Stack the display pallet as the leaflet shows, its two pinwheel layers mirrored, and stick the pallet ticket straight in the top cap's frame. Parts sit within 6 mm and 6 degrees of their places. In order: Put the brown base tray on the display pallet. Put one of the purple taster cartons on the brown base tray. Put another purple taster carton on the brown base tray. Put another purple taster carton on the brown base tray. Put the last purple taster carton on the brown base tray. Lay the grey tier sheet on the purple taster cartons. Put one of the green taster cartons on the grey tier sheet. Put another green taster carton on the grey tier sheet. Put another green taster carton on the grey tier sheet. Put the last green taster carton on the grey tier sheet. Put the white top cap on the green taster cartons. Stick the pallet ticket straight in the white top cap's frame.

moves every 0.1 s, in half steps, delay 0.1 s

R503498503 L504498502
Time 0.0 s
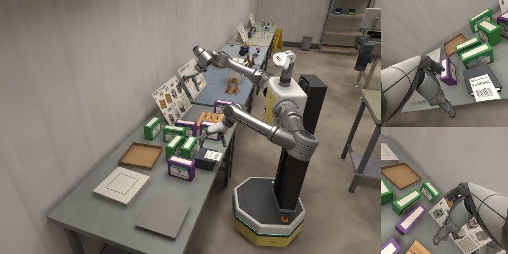C531 R497663646500600500400500505104t509490633i525612635m507613635r489613631e557633722 L530690528500600501600500495104t509510633i525388635m506387635r489387631e615646463

R503494503 L503494500
R503486503e499490499 L503486500e494494500
R503474500e499478499 L503474500e494482500
R503462500e497466497 L504462502e494470500
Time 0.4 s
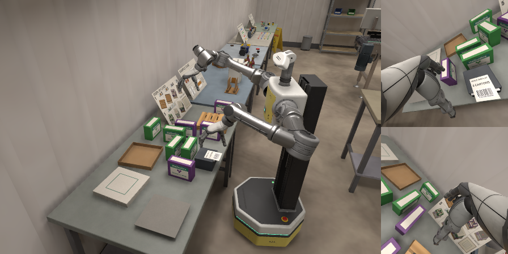C531 R497660646500600500400500505104t509490633i525612635m507613635r489613631e557630722 L530686528500600501600500495104t509510633i525388635m506387635r489387631e615644463

R504452502e497458497 L504452502e494464500
R503442503e500450497 L504440502e494458500
R503446503e500454497 L504446502e494460500
R503454503e497460497 L503452500e494464500
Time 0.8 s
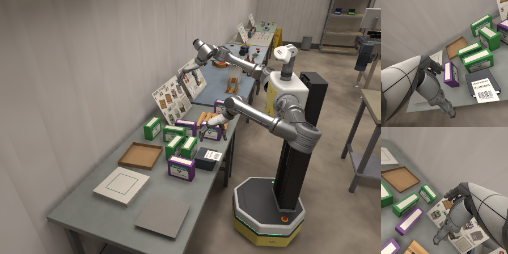C531 R497650646500600500400500505104t509490633i525612635m507613635r489613631e557620722 L531677528500600501600500495104t509510633i525388635m506387635r489387631e615634463

R501458501e497460497 L503456500e494464500
R501456501e499458499 L501454501e494464500
R503458503e499462499 L504458502e494466500
R503460503e497464500 L504460502e494468500
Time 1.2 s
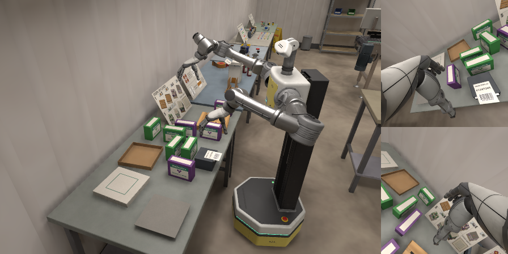C531 R497641646500600500400500505104t509490633i525612635m507613635r489613631e557612722 L530667528500600501600500495104t509510633i525388635m506387635r489387631e615626463

R503454503e499460499 L504456502e494464500
R504456502e499460499 L503456500e494464500
R504458502e499460499 L503456500e494466500
R503460503e499462499 L503458500e494466500
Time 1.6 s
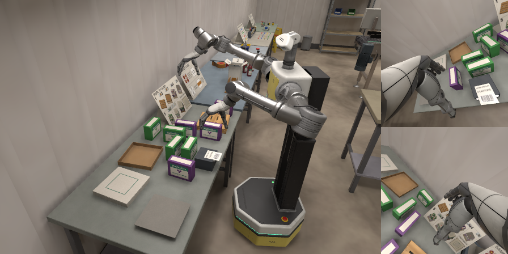C531 R497633646500600500400500505104t509490633i525612635m507613635r489613631e557603722 L530659528500600501600500495104t509510633i525388635m506387635r489387631e615617463

R503458503e499462499 L504458502e494468500
R503458503e497464497 L504458502e494468500
R503458503e497464497 L504458502e494468500
R503460503e497464497 L504460502e494468500
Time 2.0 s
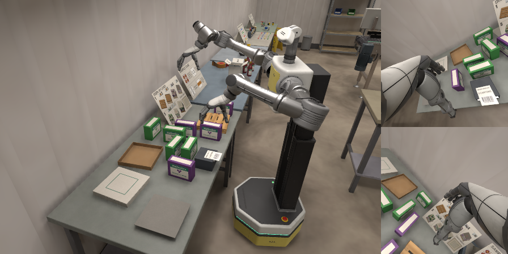C531 R497625646500600500400500505104t509490633i525612635m507613635r489613631e557595722 L530651528500600501600500495104t509510633i525388635m506387635r489387631e615609463

R503464503e497464500 L504464502e494470500
R503474503e497470500 L503472500e493474498
R503486503 L503484500e494488500
hold
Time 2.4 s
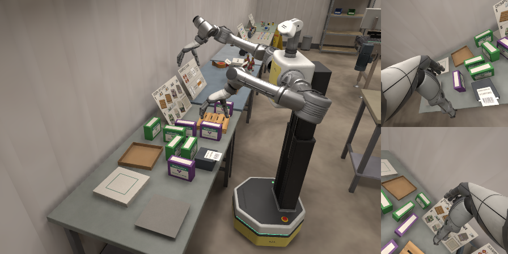C531 R497619646500600500400500505104t509490633i525612635m507613635r489613631e557589722 L530646528500600501600500495104t509510633i525388635m506387635r489387631e615602463

hold
R503496500
hold
Rt500501500m500499500r500499500 Lt500499500i500501500m500501500r500501500
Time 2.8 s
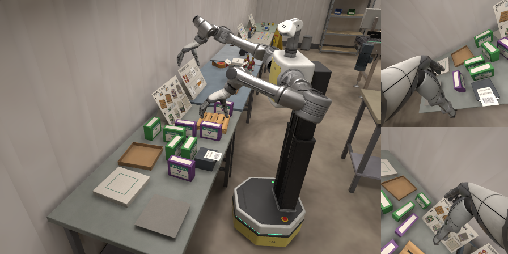C531 R497619646500600500400500505104t509490633i525612635m507613635r489613631e557589722 L530646528500600501600500495104t509510633i525388635m506387635r489387631e615602463

R501500507t501504501i500496501m500496500r500496500 L501502513t501496501i500504501m500504500r500504500
R495506513500502500500t501507501i500493501m500492500r500493500 L495510530500502500500t501493501i500507501m500508500r500507500
R488516519500506500500t501509500i500490500m500490500r500490500 L484526553500506500500t501491500i500509500m500510500r500510500
R481524526500506500500t502510500i500490499m500489500r500489500 L477538577500508500500t502490500i500510500m500511500r500511500
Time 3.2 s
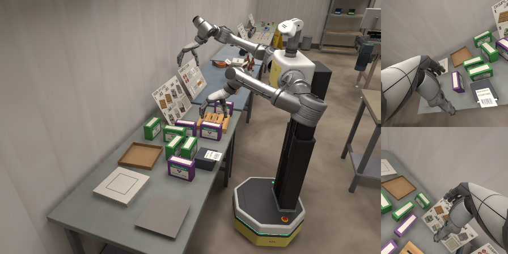C531 R496621648500600501400500507091t510497634i525604636m506605635r489606631e557590723 L529649533501600501600500493091t510503634i525395636m506395635r489394631e608610464

R476530533499508501500t502510500i500491499m500489500r500489500 L473548597499510501500t502490500i500510499m500511500r500511500
R475532543499510501500t502510500i500491500m500489500r500489500 L473552608499512501500t502490500i500510500m500511500r500511500
R475536549500512500500t502510500i500490500m500489500r500489500 L473550611499512501500t502490500i500510500m500511500r500511500
R470540550500512500500t502511500i500489500m500489500r500489500 L473548611501512501500t502489500i500510500m500511500r500511500
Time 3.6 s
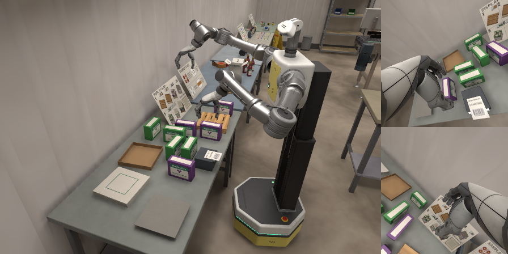C531 R490628655500600500401500514066t512510634i525592635m506591635r489592631e558594726 L522659554501600500599499486066t512490634i525408636m506409635r489408631e584627473

R466542551500512500500t502510500i500489500m500489500r500489500 L471548607501512501500t502490500i500511500m500511500r500511500
R462542553499512501500t502510500i500489500m500489500r500489500 L470550605501512501500t502490500i500511500m500511500r500511500e417566581
R462542553500512503500t501509500i500489500m500489500r500489500 L467552605499512501500t501491500i500511500m500511500r500511500
R462544550501512501500t501509500i500489500m500489500r500489500 L466552607500512503500t501491500i500511500m500511500r500511500
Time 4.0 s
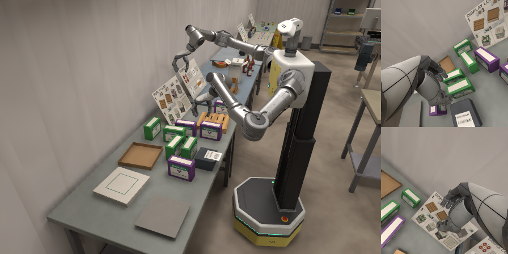C531 R481637666500600500402500522040t514522634i525578635m506577635r489578631e559599729 L515670575501600500597499477040t514478634i525422636m506423635r489422631e566639489

R463544548501514501500t501509500i500495500m500495500r500495500 L466552607501510501500t501491500i500505500m500505500r500505500
R465542547499514501500t501504500i500495500m500496500r500496500 L469554604501510501500t501496500i500505500m500504500r500504500
R466542549500512503500t500503500m500498500 L470554602501512501500t500495499i500505499m500503499e456548588
R465542550501512501500t499500500i500499500m500499500 L470552605501512501500t500501500i500501500m500501500r500501500e462546591
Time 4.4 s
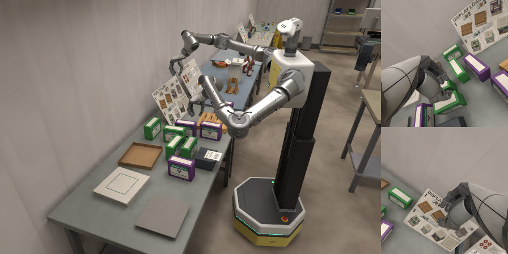C531 R473647676500600500405500531025t515529634i525571635m506570635r489571631e559603730 L508681598501600499595499469025t515470634i525430635m506430635r489429631e555648507

R466544549501512501500t501509498i500495499m500497499 L470552605501510501500t500498500i500501500m500501500r500501500e466540592
R467544547499514501500t500501500i500499500m500499500 L469552604503510503500t500494499i500503499m500502500e473534591
R470544544500512500500t500504499i500498499m500498499 L467554602503510503500t500501500i500501500m501500500e478530590
R469536540501510501500t499497501i500502500m500502500 L466552601501512501500t500500501m500499500e482526591
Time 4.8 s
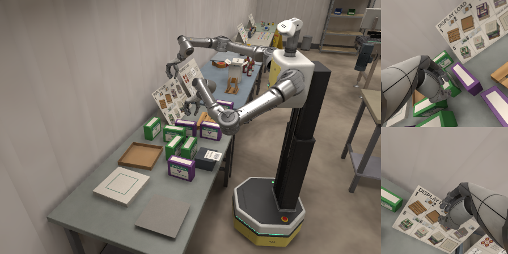C531 R466656686501600499408501539020t516533634i525568635m506569635r489570631e559608730 L501692620501600499593499462019t516467633i525433635m507432635r489430631e548655527

R474532533501510501500t500499500m500501500 L469550595501510501500i500498501m500499500e485522589
R478526526500508503500t500499501i500501501 L472544587503510503500e489520582
R485518519500506503500 L478536567503508503500t500499500e495516565
R491510514501504501500 L485524545
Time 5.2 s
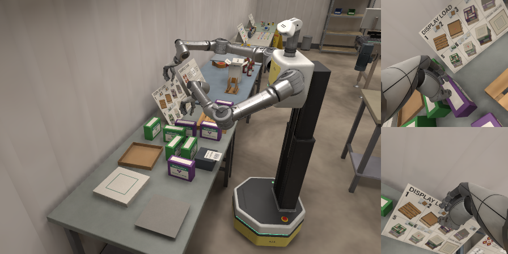C531 R460662692500600499410500545022t515532634i525569635m506570635r489570631e558611729 L495702639500600499589499455022t515469635i525431636m507430635r489430631e545658544

R497502506 L491512520
R501500499 L496504501503500500500
L499500496
hold
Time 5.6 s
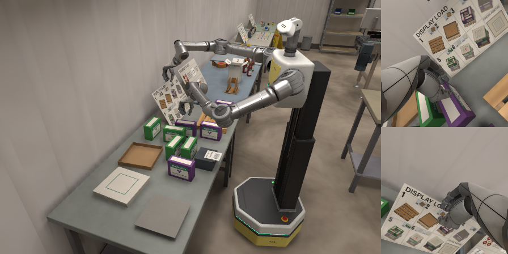C531 R459663693500600500411500545021t515532634i525569636m506570635r489570631e557611729 L493704642500600500589500454022t515468635i525431636m507430635r489430631e545658547

hold
hold
L503498497
R504494496 L504496496
R506494495
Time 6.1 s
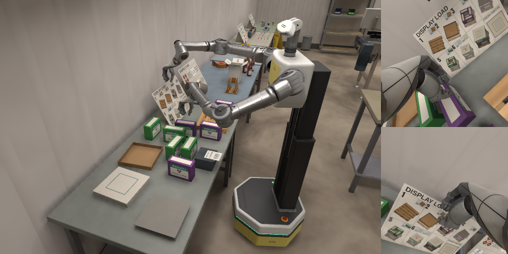C531 R459663693500600500411500545021t515532634i525569636m506570635r489570631e557611729 L493704642500600500589500455022t515468635i525431636m507430635r489430631e545658547

hold
hold
hold
B501501501
B505506504
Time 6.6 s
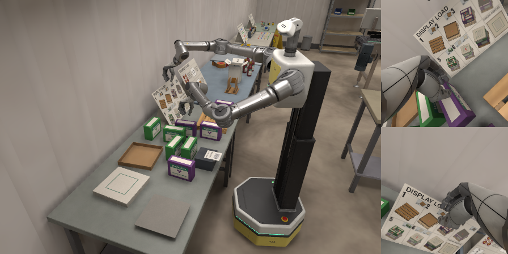C531 R460663693500600500411500545021t515532634i525569636m506570635r489570631e557611729 L494703641500600500589500455022t515468635i525431636m507430635r489430631e545658547

L502498496 B513514509
B522524514
B530533519
B536540524
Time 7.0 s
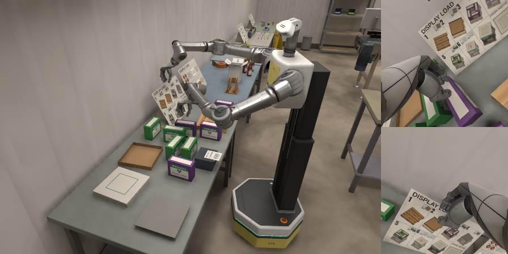C531 R449663677500600500409500542021t515532634i525569636m506570635r489570631e544611716 L484703627500600500591500458022t515468635i525431636m507430635r489430631e539658534

B540545528
B543549530
B545551531
B545551531
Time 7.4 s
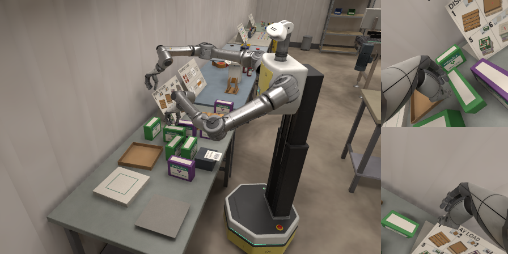C531 R428663645500600500406500535021t515532634i525569636m506570635r489570631e518611688 L468704598500600500594500465022t515468635i525431636m507430635r489430631e528658505

B543549530
B539545527
B534538524
B528531519
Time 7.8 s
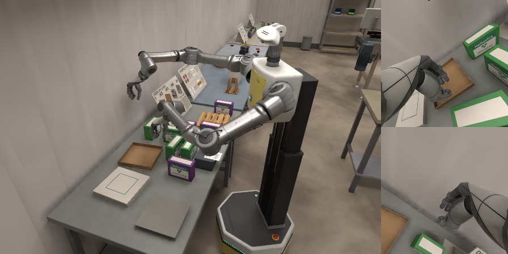C531 R407663603500600501404500527021t515532634i525569636m506570635r489570631e496611659 L450704560501600501596500473022t515468635i525431636m507430635r489430631e520658478

B520522514
B511513508
L504496504499500501500
L504496507
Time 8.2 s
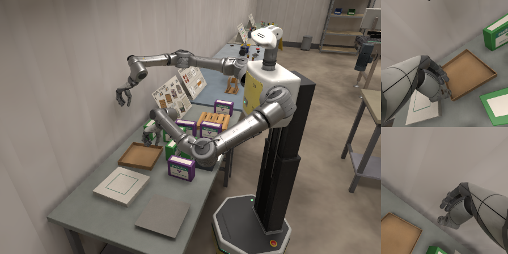C531 R402663590500600501403500524021t515532634i525569636m506570635r489570631e489611649 L446703548500600501597500476022t515468635i525431636m507430635r489430631e518658468

hold
hold
hold
hold
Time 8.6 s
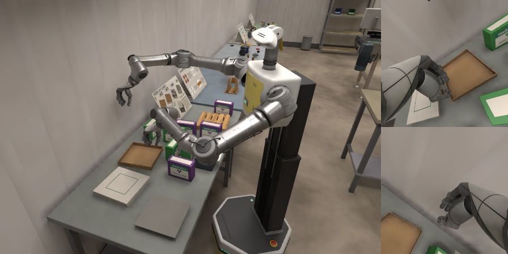C531 R402663592500600500403500524021t515532634i525569636m506570635r489570631e489611649 L447703549500600500597500476022t515468635i525431636m507430635r489430631e518658468

hold
hold
hold
hold
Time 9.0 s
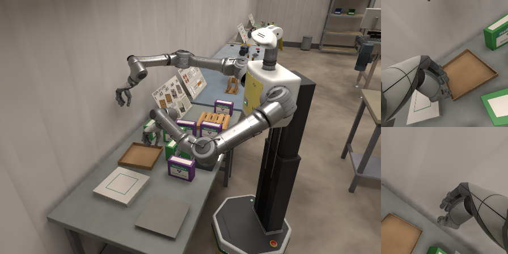C531 R402663591500600500403500524021t515532634i525569636m506570635r489570631e489611649 L447703549500600500597500476022t515468635i525431636m507430635r489430631e518658468

R500514492 L500504494
R498534483 L499512490
R498562483 L500520489
R498582486 L499524490
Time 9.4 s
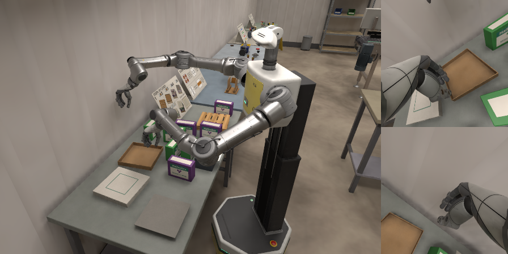C531 R401670590500600500403500524021t515532634i525569636m506570635r489570631e488615647 L446706548500600500597500476022t515468635i525431636m507430635r489430631e519659468

R502600490 L499530490
R503610494 L500538489
R504616499 L502544490
R504618499 L503548494
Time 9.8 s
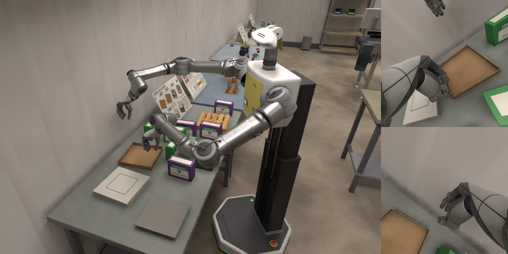C531 R401692588500600500403500524021t515532634i525569636m506570635r489570631e488626644 L446714546500600500597500476022t515468635i525431636m507430635r489430631e520662467

R504616499 L503544497501498501500e512528510
R501612499 L504540499
R501604499 L504534499
R500590500 L504526499500500500500e497498506
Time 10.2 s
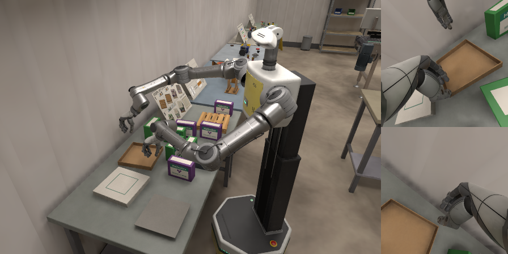C531 R401716588501600500403501524021t515532634i525569636m506570635r489570631e488638639 L446723546500600500597500477022t515468635i525431636m507430635r489430631e523667469

R501564499 L504520499e494490503
R503540497 L503512497e493488501
R503516497
hold
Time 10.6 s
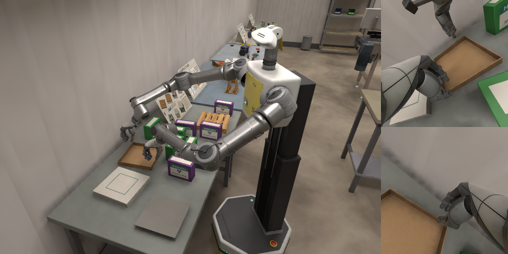C531 R401727588500600500403500524021t515532634i525569636m506570635r489570631e489643635 L446726546500600500597500476022t515468635i525431636m507430635r489430631e522665469

hold
hold
R506512500 L503514500
R508528503 L504530502
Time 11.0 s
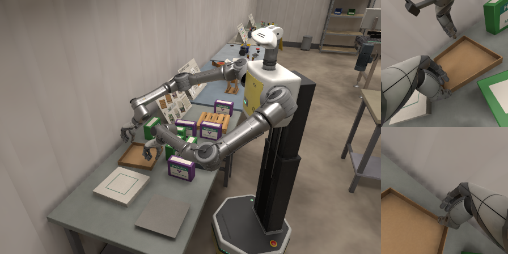C531 R401727588500600500403500524021t515532634i525569636m506570635r489570631e489644635 L446727546500600500597500476022t515468635i525431636m507430635r489430631e522665469

R510542505 L504542502
R506542503 L501544501
R504540502 L500540500
R503532500 L501530499
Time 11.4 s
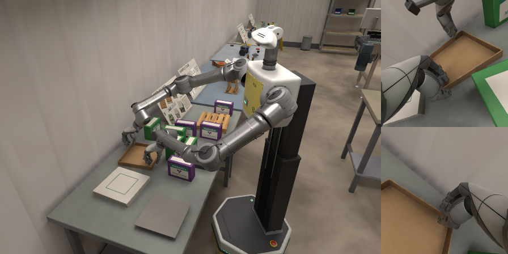C531 R401737589500600500403500524021t515532634i525569636m506570635r489570631e490648632 L446736546500600500597500476022t515468635i525431636m507430635r489430631e523669471

R501516499 L503516497
hold
R504496499
hold
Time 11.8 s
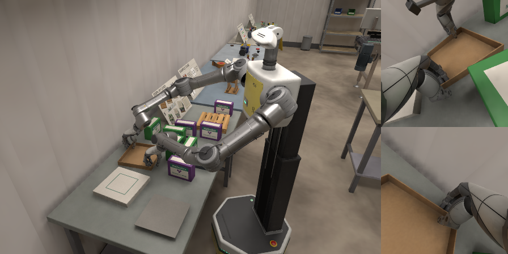C531 R401739589500600500403500524021t515532634i525569636m506570635r489570631e490650631 L446738546500600500597500476022t515468635i525431636m507430635r489430631e523669472

Rt500502500i500498500m500499500r500498500 Lt500497500i500503500m500501500r500502500
R503498497t501505500i500495500m500496500r500495500 Lt501494500i500506500m500505500r500505500
R503500497t501505500i500495500r500495500 L503498500r500505500
Rt501505500i500494500m500495500r500495500 Lt501495500i500506500m500505500r500505500
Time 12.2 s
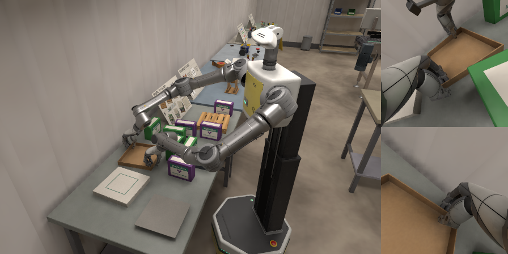C531 R401739589500600500403500524014t516536634i525565636m506567635r489566631e490650631 L446738546500600500597500476013t516464635i525435636m507434635r489434631e523670472

Rt501505500i500494500m500495500r500495500 L501498501t501495500i500506500m500505500r500505500
R504496499t501504500i500494500r500495500 Lt501495500i500506500m500505500r500505500
Rt501504500i500494500m500495500r500495500 L500500500t501495500i500507499m500505500r500505500
R504496499t501504500i500494500m500495500r500494500 Lt501495500m500505500r500505500
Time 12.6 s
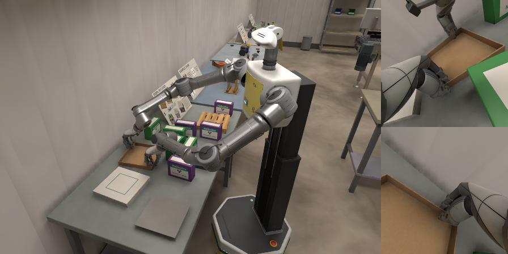C531 R401739589500600500403500524002t517541635i525559636m506560635r489560632e490650631 L445738547500600500597500476001t517459635i525442636m507441635r489441632e523669472

Rt501504500i500499499m500495500r500495500 Lt500500499i500502500m500505500r500505500
Rt500500499m500495500r500499500 Lt501491497i499505498m500501499r500506500
R504494499t501514495i498489496m500497498r500497499 L501496499t503476490i497512495m500504497r500504498
R504474502t503528487i496482493m500494496r500495498 L503476500t505463482i496518491m499507495r500506497
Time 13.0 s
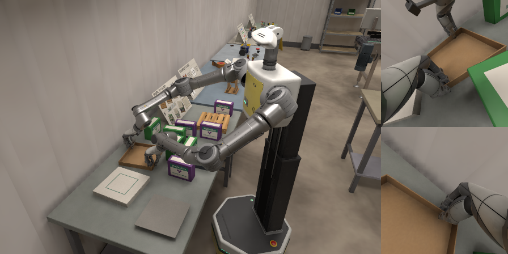C531 R401739589500600500403500524000t517542634i525557636m507558635r489557632e490650631 L445738546500600500597500476000t517458635i525444635m507443634r489444632e523669472

R503448503t505538480i495477490m499491494r500494497e497484514 L503452500t505461479i496519490m499508495r500507497e495486491
R506424503500498500500t505536481r500494497 L504424499t505462480i497520490m499508496r500506497e489476486
R508410500t504536481 L506410497t505463481r500507497e485468481
R511400498501498499500t504536481 L510400496500496500500t504464481e484462480
